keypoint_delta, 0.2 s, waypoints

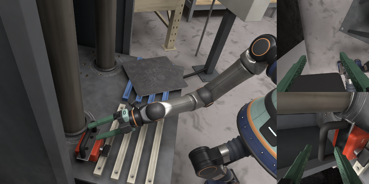R -88 684 490, -90 41 -14, 42 90 -9, 54. L 230 547 -9, 0 100 0, -28 0 96, 80. Camera 1334, 7 69 72, 100 -10 0

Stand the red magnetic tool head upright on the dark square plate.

R464516494504508499498493501 L500500500
